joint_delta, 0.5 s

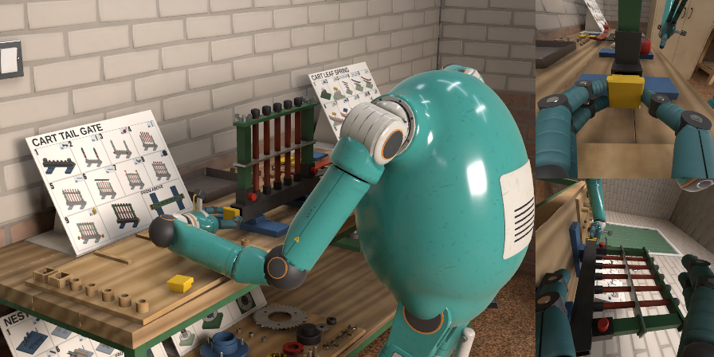R joints 68 79 -124 115 46 71 -10, 287 -174 963, 23 95 21, -23 -16 96, 126, tips 0 -75 146, 12 74 147, -12 74 147. L joints 24 24 11 81 -77 96 -170, 435 181 905, 4 -99 -14, -100 -4 -1, 34, tips 0 26 145, 12 -25 146, -12 -25 146. Torso joints 487. Base. Camera -721 1568 1523, 58 -77 -28, -80 -60 -1

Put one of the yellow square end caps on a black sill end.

Rt500500500i500500500m500500500 L496495497507497495502485t500481493i500514496m500514496
